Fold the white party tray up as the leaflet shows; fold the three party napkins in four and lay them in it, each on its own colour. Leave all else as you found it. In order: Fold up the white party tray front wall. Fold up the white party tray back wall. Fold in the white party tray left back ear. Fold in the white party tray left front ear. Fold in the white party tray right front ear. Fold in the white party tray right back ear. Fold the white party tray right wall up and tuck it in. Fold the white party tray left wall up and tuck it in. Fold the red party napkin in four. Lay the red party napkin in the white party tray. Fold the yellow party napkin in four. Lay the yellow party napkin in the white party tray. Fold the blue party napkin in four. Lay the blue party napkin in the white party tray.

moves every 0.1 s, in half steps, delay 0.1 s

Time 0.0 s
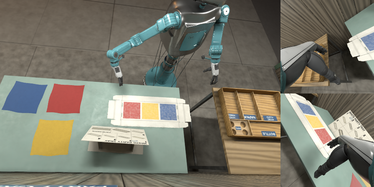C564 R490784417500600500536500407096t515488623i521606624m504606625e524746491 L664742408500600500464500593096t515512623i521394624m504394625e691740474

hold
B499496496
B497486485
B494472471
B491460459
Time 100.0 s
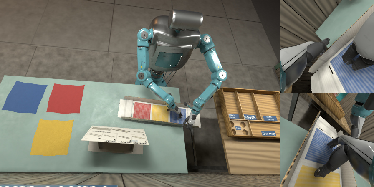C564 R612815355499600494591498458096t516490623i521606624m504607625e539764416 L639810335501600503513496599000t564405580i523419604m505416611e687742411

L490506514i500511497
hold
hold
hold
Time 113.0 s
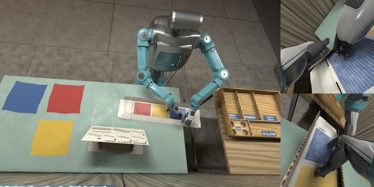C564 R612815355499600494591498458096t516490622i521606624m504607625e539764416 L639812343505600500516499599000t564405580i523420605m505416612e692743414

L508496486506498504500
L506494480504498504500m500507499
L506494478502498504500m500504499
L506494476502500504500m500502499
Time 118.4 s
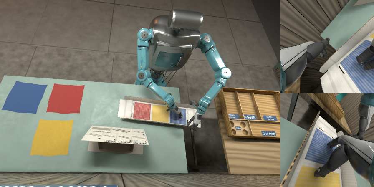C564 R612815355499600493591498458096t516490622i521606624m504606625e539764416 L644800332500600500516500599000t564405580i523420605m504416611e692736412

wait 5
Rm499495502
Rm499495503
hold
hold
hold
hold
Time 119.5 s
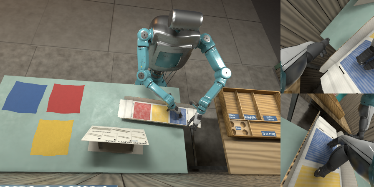C564 R612815355499600493591498458096t516490622i521606624m504606625e539764416 L644800332500600500516500599000t564405580i523420605m504416611e692736412

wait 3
Lt502502502i499499503m500500501
Lt512521515i499494512m500497504
Lt506553533i499483518m500490509
Lt478580542i499476514m500483512
Lt443586529i499484507m500483510
Lt450555514i499496502m500491505
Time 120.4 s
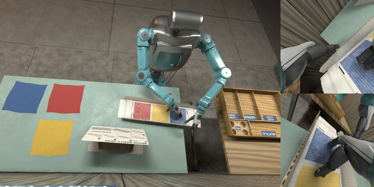C564 R612815355499600493591498458096t516490622i521606624m504606625e539764416 L644800332500600500516500599032t571451611i522402623m504406620e692736412

Lt466531499i499499500m500495501
Rm498495501 Lt488513497
Lt493507497m500498500
L502504496t497503499
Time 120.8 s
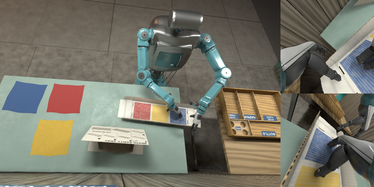C564 R612815355499600493591498458096t516490622i521606624m504606625e539764416 L644800332500600500516500599096t519509624i521395624m504395625e692736412

L512502496504500500500
L524498498508502498500t499501500
L538494496514504496500
L548494494522506496500
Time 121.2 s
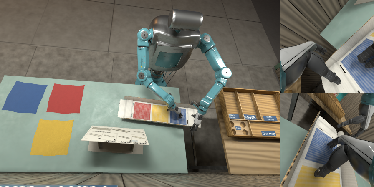C564 R613815355499600494591498458096t516489622i521606624m504607625e540764416 L647800332501600503516497599096t516512623i521394624m504394625e692736412

Rm499495502 L542496494524506496500
Rm499494503 L530498496522506496500
L522512496518504498500
L516530496514502498500
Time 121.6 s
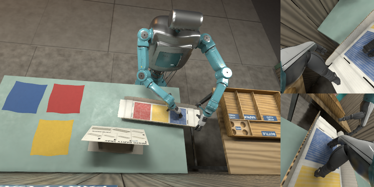C564 R613815355499600494591498458096t516489622i521606624m504607625e540764416 L655798332504598518520482596096t515512623i521394624m504394625e690733410

L510540498512502498500
L504536496508502498500
L502524496504500498500
L500512496502500498500
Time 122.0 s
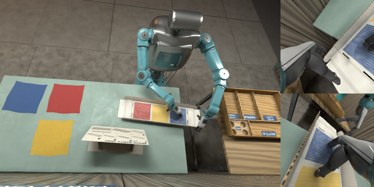C564 R612815355499600493591498458096t516489622i521606624m504606625e539764416 L657804333505596526521473594096t515512623i521394624m504394625e685736408

hold
hold
hold
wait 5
L504502500
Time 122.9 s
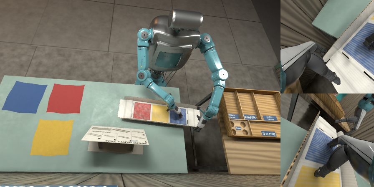C564 R612815355499600493591498458096t516489622i521606624m504606625e539764416 L657805332506596527521473594096t515512623i521394624m504394625e684736408

L508502506500502500500
L512500514500504500500
L514500520502506500500
L512498524502510500500
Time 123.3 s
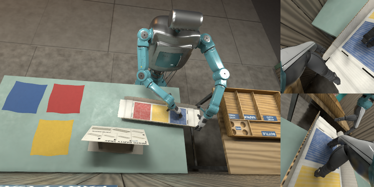C564 R612815355499600493591498458096t516489622i521606624m504606625e539764416 L659805335507596526523473593096t515512623i521394624m504394625e687736409

L506500524500512500500e532490516
Rm498495502 L506500524500512500500
L504498524502514502500i500502501
L504498524502514502500
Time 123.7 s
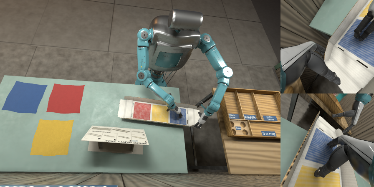C564 R612815355499600494591498458096t516489622i521606624m504606625e539764416 L661804340509596525530473591096t515512623i521393624m504394625e694735413

L500500522502516500500
L494500520502516500500
L490500518502516500500
L488500516502516500500i501502501
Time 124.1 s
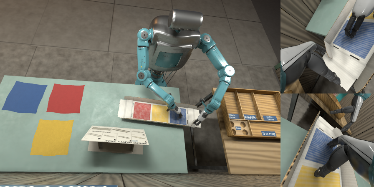C564 R612815355499600493591498458096t516489622i521606624m504606625e539764416 L660803346512596525541473587096t515512623i521394624m504394625e698734416

L486502512500518500500
L484502508500518500500
Rm499495502 L482502506502518500500
L478502504502518500500
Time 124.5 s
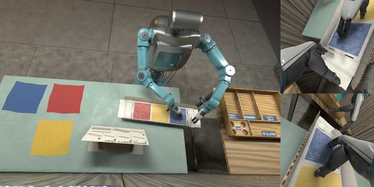C564 R612815355499600493591498458096t516489622i521606624m504606625e539764416 L657802349515596523551473581096t515512623i521395625m504394625e699734416

L478502500500518500500i500499500
L478502496500518500500
L476504492502518500500
L476504490502516500500
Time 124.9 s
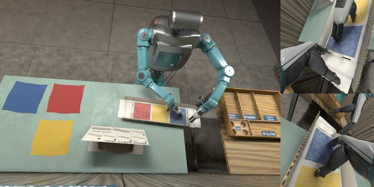C564 R612815355499600493591498458096t516489622i521606624m504606625e539764416 L653802349518596521561472574096t515512623i521396625m504394625e697735415

L478504488500516500500i501497499
L482504488500514502500i500498499m500499500
L486504490500510502500
L494504492
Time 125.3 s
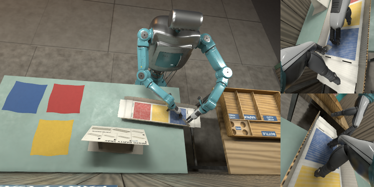C564 R612815355499600493591498458096t516489622i521606624m504606625e539764416 L648803347520596519569473567096t515512623i521396625m504394625e693736413

hold
hold
hold
Lm501499500
hold
hold
Lm500499500
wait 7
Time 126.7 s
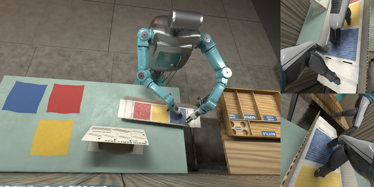C564 R612815355499600493591498458096t516489622i521606624m504606625e539764416 L648803347520596519570473566096t515512623i521398626m504393625e692736412

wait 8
Rm498495501
L504502498
L514498500500494500500m500500499
L522486506498488502500
L526468514496486504500
L522460522494486506500e550474532
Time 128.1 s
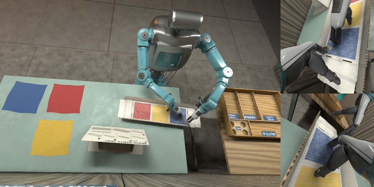C564 R613815355499600494591498458096t516489622i521606624m504607624e540764416 L650801348519596519567474569096t515512623i521398626m504394625e695735414

Rm499494503 L512466530494484506500m500500501
L502478538494486506500
L496492546496488506500
L492500552496488504500
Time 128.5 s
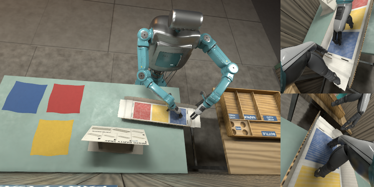C564 R613815355499600494591498458096t516489622i521606624m504607625e540764416 L653794354513598515560480577096t515512623i521399626m504393625e705731421

L488502556496488504500
L486502560496488504500
L488504566496488504500
L490504566496488504500
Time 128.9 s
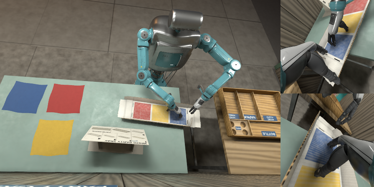C564 R612815355499600494591498458096t516489622i521606624m504606625e540764416 L650793367509599512554485583096t515512623i521399626m504393626e712731429

L490506564496490504500
L488508562496490504500
L488514562496488502500e516502528
L490524558496486502500
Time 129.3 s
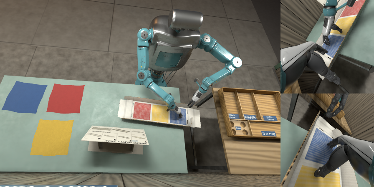C564 R612815355499600494591498458096t516489622i521606624m504606625e540764416 L648794381505600509547490588096t515512623i521399626m504394626e718732437

L490534550496486504500
L492542540496490504500
L500548524496496502500
L504552512
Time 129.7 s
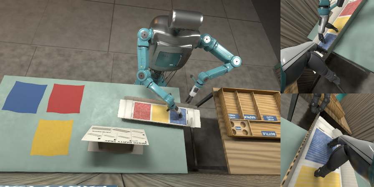C564 R612815355499600494591498458096t516489622i521606624m504606625e540764416 L646800392502600505539495592096t515512623i521399626m504394626e720735442

L506546504498500500500
L506534498
L504518496
hold
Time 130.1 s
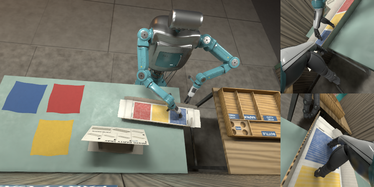C564 R612815355499600494591498458096t516489622i521606624m504606625e540764416 L647809394502600503539496592096t515512623i521399626m504394626e719738444

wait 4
L500500498
hold
hold
L502502496
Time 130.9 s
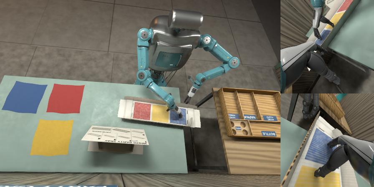C564 R612815355499600493591498458096t516489622i521606624m504606625e540764416 L647809394502600503539496592096t515512623i521399626m504394626e719739444

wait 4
L500502496
L500500494
L498496490
L498492484502500500500
L498488480
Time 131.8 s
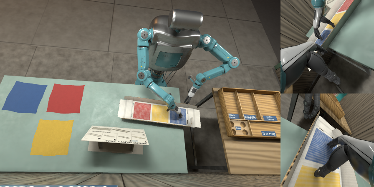C564 R612815355499600493591498458096t516489622i521606624m504606625e540764416 L647809394502600503539496592096t515512623i521399626m504394626e719738443

Rm499494503 L498488478502500500500
L498490478502500500500
L500494478m499497499
L500496476502500500500
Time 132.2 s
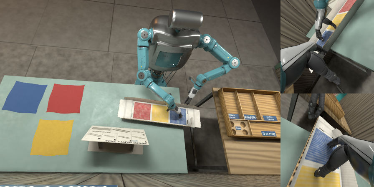C564 R612815355499600493591498458096t516489622i521606624m504606626e539764416 L646806390502600505539495592096t515512623i521399626m505396626e719737441

L498498474504500498500m499495498
L498498474
L498498474504500498500m499494498
Rm499495501 L498500472m499493499e490494480
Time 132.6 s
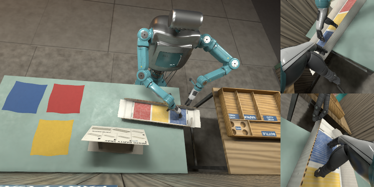C564 R612815355500600493591498458096t516490622i521606624m504606626e539764416 L646805387503600507539493592096t515512623i521399626m504397626e717737438

L498504472504498500500m499493499
L498504472504498498500
L498504474506500498500m499492498
L500506472
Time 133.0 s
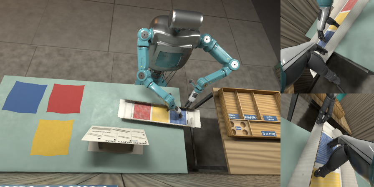C564 R612815355499600493591498458096t516490622i521606624m504607625e540764416 L645805383504600509538490592096t515512623i521399626m504397626e715737435

Rm500494502 L500510472504500498500m499489498
L500512474m498487498
L500512478502500498500m498486498
L502510480m498484497
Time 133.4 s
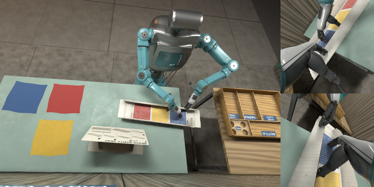C564 R612815355499600493590498457096t516490622i521606624m504607625e540764416 L645806379505599512539487591096t515512623i521399626m505400626e713737432

L502508484502498500500m498483497
Lm497481497
Lm497480496
Lm497479496
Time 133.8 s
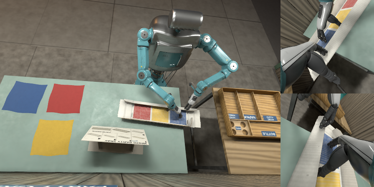C564 R612815355499600493590498457096t516490623i521606624m504607625e540764416 L645806378505599513538486591096t515512623i521399626m505400626e712737431

Lm496478495
Lm496476494
Rm500493502 Lm496475494
Lm496475494
Lm496474493
Lm496473493
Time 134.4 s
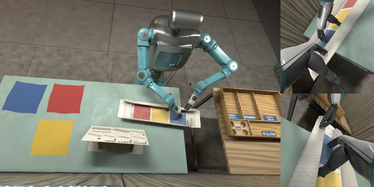C564 R612815355499600493590498457096t515490623i521606624m503607625e540764416 L645806378505599513539486591096t515512623i521398626m504399626e712737431

Lm496473492
Lm497472492
Rm502492503
Lm497472491
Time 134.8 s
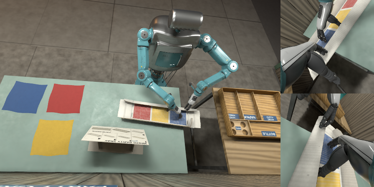C564 R612815355499600493590498457096t515490623i521606624m503607625e540764416 L645806378505599513538486591096t515512623i521398626m504397626e712737431

hold
L502504494500500500500m497472491
Rm503491502 L502498502498500500500m497472491
L504494514496500502500m498473491
L506496524496500502500
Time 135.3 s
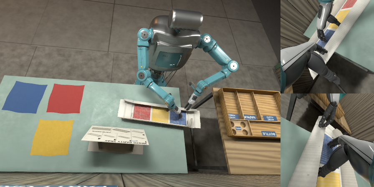C564 R612815355499600493590498457096t515490623i521606624m503607626e540764416 L645806379505599512538487591096t515512623i521398626m503389625e713737432

L504500532m500487494
L502500536500500500500m501494497
L502506538m502498498
L504512540m502501500
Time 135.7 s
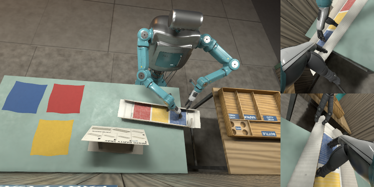C564 R612815354499600493590498457096t516490623i521606624m504607625e540764416 L646804385504600509538490592096t515513623i521398625m501373619e716736437

Rm503491502 L504516534m502504501
L506516524m501506503
L516514512m501509504
L530512502m500514505
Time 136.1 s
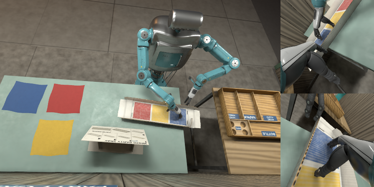C564 R612815354499600493590498457096t516490623i521606624m504607625e540764416 L647806393504599509538490592096t515513623i521398625m504377620e718737441

L542508498m500513504
L548504496m500509502
L548504496
L544504496m500502500
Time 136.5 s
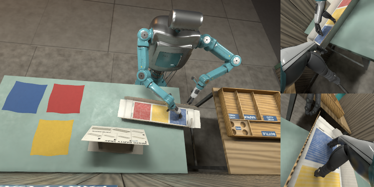C564 R612815354499600493590498457096t516490623i521606624m504607625e540764416 L654808393504599510538489592096t515512623i521398625m504392625e722734446

L542506494
L540504492
L532504492
Rm502490501 L522502494
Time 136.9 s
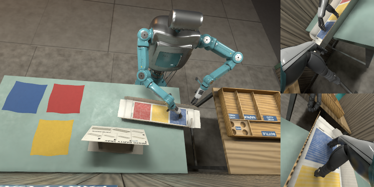C564 R612815354499600493590498456096t516490623i521606624m504607625e540764416 L663808393504599510539489592096t515512623i521398625m504394625e724731452

L512502496
Rm501490502
hold
hold
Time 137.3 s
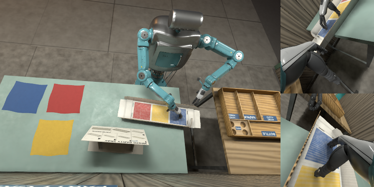C564 R612815354498600493590498457096t516489622i521606624m504607624e540764416 L666808392504599510539489592096t515512623i521398625m504394625e725730453

hold
Rm502490503
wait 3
L500502498
hold
hold
L504500492
L506496484502500500500
L506494474504502498500
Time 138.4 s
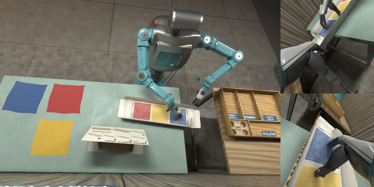C564 R612815354499600493590498457096t516490622i521606624m504607625e540764416 L667808391504599510538489592096t515512623i521398625m504394625e725730453

L504494468e494496476
L502494464504504498500
L504494464506504498500
L500494464506506498500
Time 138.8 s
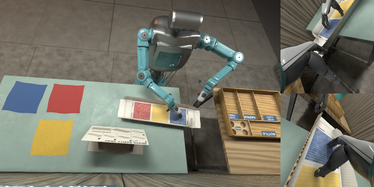C564 R612815354499600493590498457096t516490622i521606624m504607625e539764416 L668807385506599513540486590096t515512623i521398625m504394625e724730449

L496494464506506498500
Rm502489503 L492494462508508496500
L490494462508508496500m500499500
L486492464506510496500
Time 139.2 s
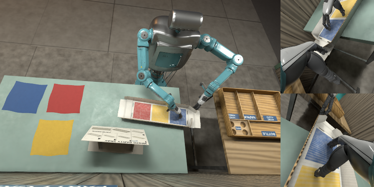C564 R612815354499600493590498457096t516490622i521606624m504607625e539764416 L667805379509598518544480587096t515512623i521398625m504394625e721730442

L482492466506510496500
L478494468506512496500m500499500
L476496472506512496500
L476498478506512496500m500498500
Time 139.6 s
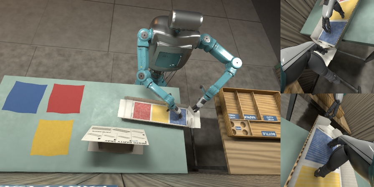C564 R612815354499600493590498457096t516490622i521606624m504607625e539764416 L663803372513597521551475583096t515512623i521398625m504394625e716731434

L474498482504514498500
L472500484502514500500m500499500
L472500488502514500500i500495498m500501500
L472502492502512498500i501494498
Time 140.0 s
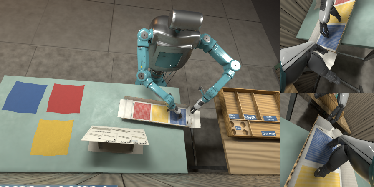C564 R612815354499600493590498457096t516490622i521606624m504607625e539764416 L657802369516596522558473577096t515512623i521398626m504392626e712732428

L472502498500512500500i501493498
L472504504500512500500i501493498
L474504508500510500500
Rm502489502 L480504508500506500500
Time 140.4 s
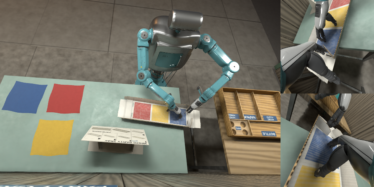C564 R612815354499600493590498457096t516490622i521606624m504606625e539764416 L651802370519596521564472571096t515512623i521392623m504393625e709732425

L486504506500504500500
L492504502
hold
L500502498i500499499
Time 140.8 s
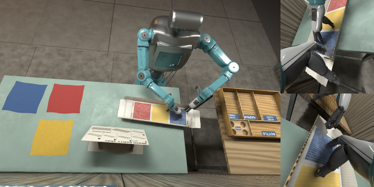C564 R612815354499600493590498457096t516489622i521606624m504606625e539764416 L649803371519596520566472570096t515512623i521393624m504393625e708733424

hold
hold
hold
hold
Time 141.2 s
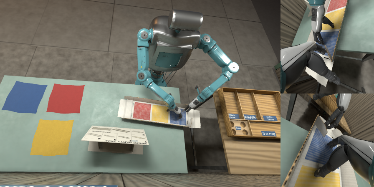C564 R612815354499600493590498457096t516489622i521606624m504606625e539764416 L649803371519596520566472570096t515513623i521396625m504393625e708733424

hold
Li501496498
hold
Li501495498
hold
hold
hold
hold
Li501496498
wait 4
Rm502490502
hold
Li500495497
Li500495497
Li500494497
hold
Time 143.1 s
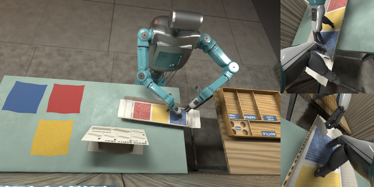C564 R612815354499600493590498457096t516489622i521606624m504606625e539764416 L649803371519596520566472570096t515512623i521394624m504393625e708733424

hold
Li501495497
Li501495497
Li501495497
hold
Li500495497
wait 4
Li501496498
hold
hold
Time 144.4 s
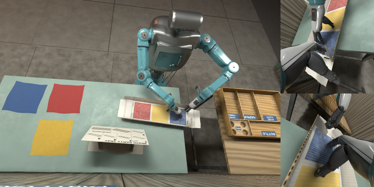C564 R612815354499600493590498457096t516489622i521606624m504606625e539764416 L649803371519596520566472570096t515512623i521392623m504393625e708733424

R488522508 L508500494e502492502
R486500508 L518498490500500502500e506490504
R482470506506502506500m502488502 L526494486
R480442504506504504500t499498500 L528488486498498502500i500501500
R470424504506506502500t497496500m499503499 L524474488496504504500i500502501
